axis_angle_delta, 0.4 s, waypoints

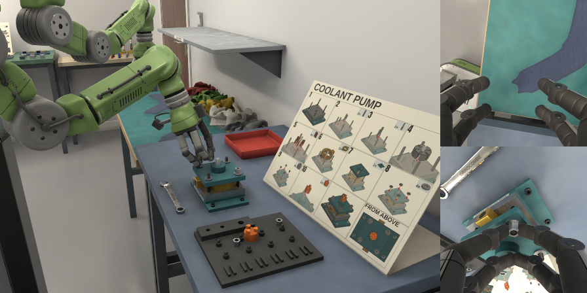R 448 -31 92, 36 -14 -92, 36 93 0, 7, tips 18 -11 146, 18 12 145, -18 5 143, -18 -5 143. L 296 561 170, 0 0 -100, 92 39 0, 55, tips 19 35 146, 18 -36 146, -18 -35 147, -18 35 146. Base. Camera 369 -899 481, 13 92 -38, 99 -14 -1

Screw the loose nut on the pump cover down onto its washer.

right position: 0.0 0.0 0.0; rotation: 0.01 0.06 -1.00 2.2; gripper: 0.0; thumb: 0.1 3.0 -1.8; index: -0.4 -3.9 -2.6; middle: 0.0 -3.2 -2.2; ring: 0.0 3.1 -2.2
left position: 0.0 0.0 0.0; thumb: 0.0 0.0 0.0; index: 0.0 -0.1 0.0; middle: 0.0 0.0 0.0; ring: 0.0 0.0 0.0
base: 0.0 0.0 0.0
